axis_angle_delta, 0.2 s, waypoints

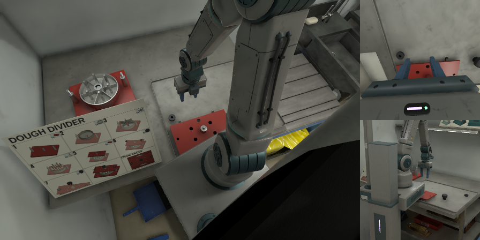R 366 -44 122, 0 0 -100, -20 -98 0, 47. Base. Camera 15 224 809, 36 -24 -90, -51 -86 2

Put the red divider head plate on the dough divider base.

position: 0.0 -0.1 0.0; rotation: 0.02 0.08 -1.00 0.7
base: -1.5 0.0 0.1
